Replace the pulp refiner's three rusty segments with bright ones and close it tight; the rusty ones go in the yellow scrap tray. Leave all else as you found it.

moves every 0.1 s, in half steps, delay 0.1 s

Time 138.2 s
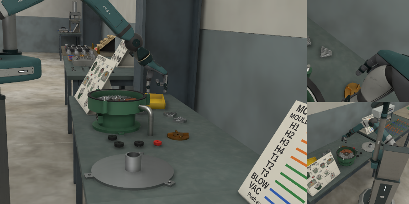C514 R503573627498599510597500523043t515507626i515587627m506543574e415466587

R394474568510496503500t500512500i500486500m500500498
R407498560509496505500t500502499i500498499m500501500
R423526548507496504500t500499499m500500501
R453542532t500498499i500502499m500500501
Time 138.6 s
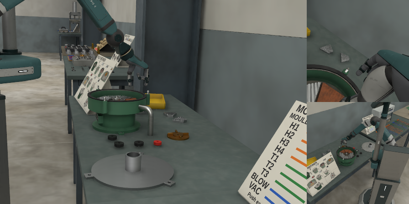C514 R483570639496599517597500526040t515510625i515585626m506544573e404456591

R476542516502498501500t501514499i501485499m500500498
R493526504t500501500i500498500m499500500
Rm500500501
hold
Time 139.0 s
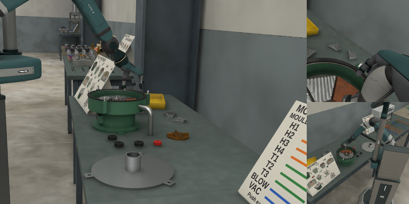C514 R479577642495598518596500527034t516513624i516581625m506544573e405458594

hold
R498514501
R498530501
R498542501
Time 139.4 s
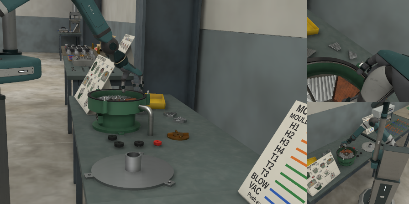C514 R478579642495598518596500527041t515508625i515586625m506544574e405459594

R498544499
R498540499
R498532499
R500518500
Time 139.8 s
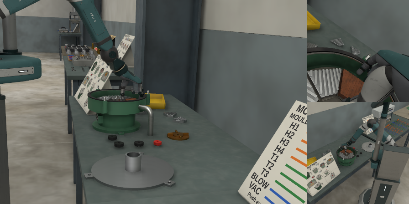C514 R478587642495598518596500527042t515508624i515586625m506544574e409464596

R500506500
hold
Rt500505500i500495500
R501500498
Ri500495500
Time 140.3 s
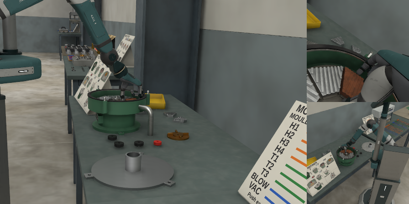C514 R478589642495598518596500527040t515509625i515585625m506544574e410466597

Rt500503500i500495500
Rt500503500i500495500
Rt500503500i500495500
Rt500504500i500495500
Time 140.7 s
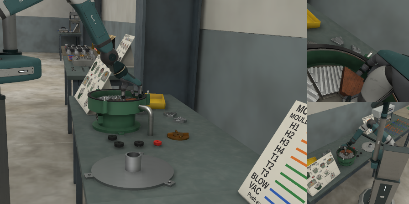C514 R478589642495598518596500527032t515514625i515578625m506544574e410466597

Rt501516497i501483497m500500497
Rt502528494i503472493
Rt503532492i504469491m500500497
Rt502534491i504467490m500500497
R499498502m500500497
R498496501m500500497
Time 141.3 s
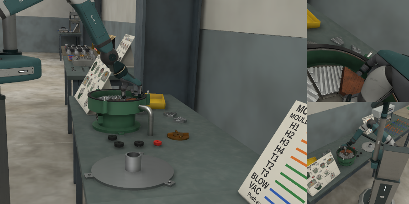C514 R478589642495598518596500527029t515516624i515576625m506544570e410466597

R498494501t503533491i505467490m500500497
R498486501
R498480499m500500497
R498470499
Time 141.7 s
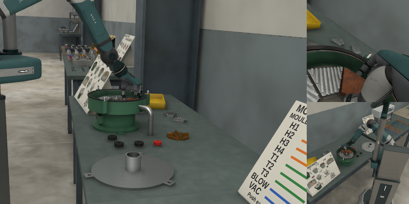C514 R478588642495598518596500527029t515516624i516577625m506544567e409465597

R499466502m500500497
R500468500
R501472498
R501482498m500501499
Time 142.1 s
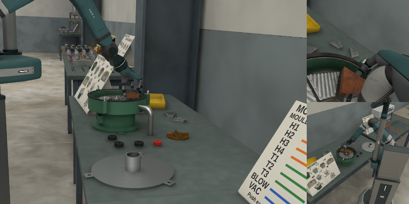C514 R478582642495598518596500527029t515516624i517576625m506544564e407461595

hold
hold
hold
R498484499
R498468493
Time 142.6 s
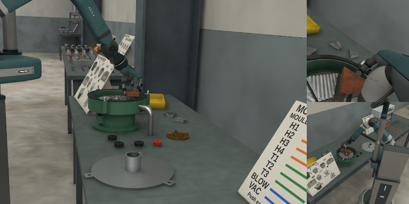C514 R478580642495598518596500527030t515516624i517576625m506545563e406460595

R496450472500504500500t505533491
R496442443500510500500
R494452408500516500500
R488472386500520500500
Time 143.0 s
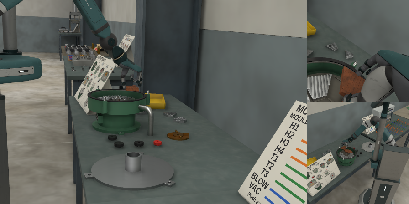C514 R478572637496598518597500524030t516516624i517576625m506545563e402454590

R487486375499522502500
R487490375499522502500
R490488374500524500500
R492486372500524500500
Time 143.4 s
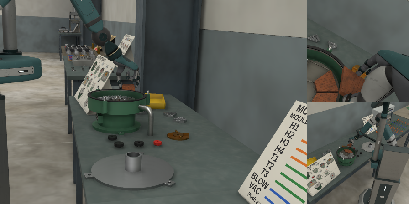C514 R475567613498598519600500509030t516516624i517576625m506545563e397446579

R495486369498526501500
R498486368498526501500
R494486367500528500500
R494486369500528500500
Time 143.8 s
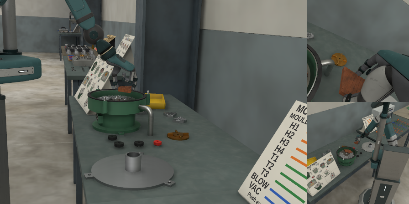C514 R474565588502598519600500491030t516516624i517576625m506545563e394442569

R493488377498526499500
R494492388498522501500
R496494415498518501500
R500494446500512500500
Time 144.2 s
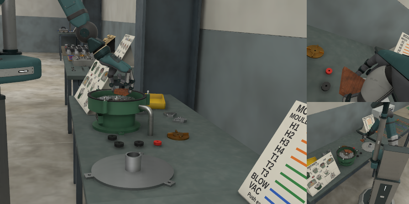C514 R473563564505598518596500472030t516516624i517576625m506545563e391440561

R500496473
hold
R500498494
R499498496
